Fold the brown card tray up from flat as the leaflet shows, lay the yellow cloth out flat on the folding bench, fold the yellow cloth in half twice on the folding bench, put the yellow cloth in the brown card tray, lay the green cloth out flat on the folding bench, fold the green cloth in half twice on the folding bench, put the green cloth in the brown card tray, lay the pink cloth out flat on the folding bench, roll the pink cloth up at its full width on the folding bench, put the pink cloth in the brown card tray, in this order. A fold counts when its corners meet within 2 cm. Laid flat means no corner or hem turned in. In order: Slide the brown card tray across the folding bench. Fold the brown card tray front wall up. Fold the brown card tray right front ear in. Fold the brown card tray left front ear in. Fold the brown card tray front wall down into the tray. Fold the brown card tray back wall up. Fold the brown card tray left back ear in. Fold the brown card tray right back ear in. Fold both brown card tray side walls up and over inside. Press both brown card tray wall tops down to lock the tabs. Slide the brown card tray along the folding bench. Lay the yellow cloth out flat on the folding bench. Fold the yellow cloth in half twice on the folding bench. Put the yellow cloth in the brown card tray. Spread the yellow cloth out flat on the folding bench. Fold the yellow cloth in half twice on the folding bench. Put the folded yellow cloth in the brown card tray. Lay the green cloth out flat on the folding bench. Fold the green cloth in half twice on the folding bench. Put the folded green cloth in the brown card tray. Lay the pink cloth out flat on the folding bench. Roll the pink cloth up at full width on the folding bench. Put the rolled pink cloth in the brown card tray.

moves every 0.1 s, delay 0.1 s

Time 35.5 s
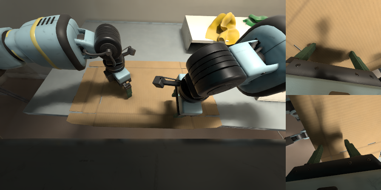C560 R531590289500599513504487599069e607528289 L477599317500600500561500421110e403538295 E500560

L500503518 B483500500
L500503517 B484500500
L500503517 B484500500
L500503516e506498503 B485500500
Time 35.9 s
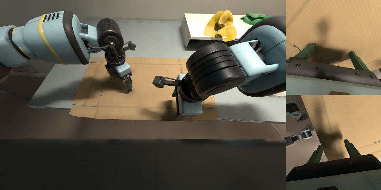C560 R531590289500599513504487599069e607528289 L477599324500600500561500421110e405539296 E500560

L500503516 B486500500
L500503515 B486500500
L500503514 B487500500
L500503513 B488500500
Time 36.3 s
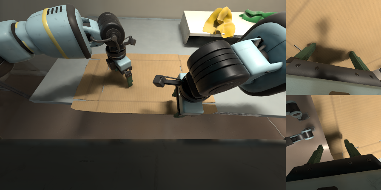C560 R531589289500599513504487599069e607528288 L477598330500600500561500421110e407537297 E500560

L500503512 B489500501
L500503511 B490500501
L499503509 B491500500
L499503508 B493500500
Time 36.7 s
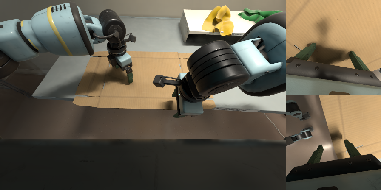C560 R531589289500599513504487599069e607528288 L477598335500600500561500421110e410538297 E500560

L499503506 B494500500
L499503505 B495500500
L499503504 B496500500
hold
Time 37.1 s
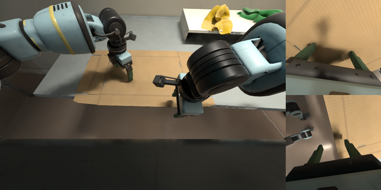C560 R531589289500599513504487599069e607528288 L477598338500600500561500421110e411538297 E500560

hold
hold
R490503507504500500507 L500500501
R480506513509500500514
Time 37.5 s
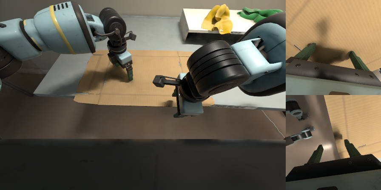C560 R530589289500599514504486599070e607528288 L476598338500600500562500421110e411538297 E500560

R477506516511500500500
R478506517511500500507
R478506517511499500500
R479507515510499500500
